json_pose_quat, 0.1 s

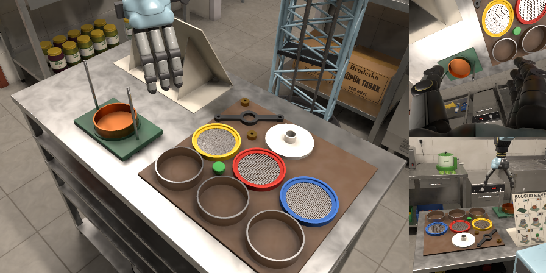R 871 -110 263, 1 0 -100, 55 84 0, 152, tips 0 -89 176, 30 86 178, 0 86 178, -30 86 178. Base. Camera 1411 393 718, -60 -40 -69, -55 84 -1
{"arm": {"position": [0.871, -0.110, 0.263], "rotation": [0.003, 0.287, 0.958, 0.001], "gripper": 0.152, "thumb": [0.000, -0.089, 0.176], "index": [0.030, 0.086, 0.178], "middle": [0.000, 0.086, 0.178], "ring": [-0.030, 0.086, 0.178]}, "base": [0.000, 0.000, 0.000]}

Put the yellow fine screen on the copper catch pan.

{"arm": {"position": [0.866, -0.094, 0.262], "rotation": [0.003, 0.373, 0.928, 0.000], "thumb": [0.000, -0.088, 0.176], "middle": [0.000, 0.087, 0.178]}}
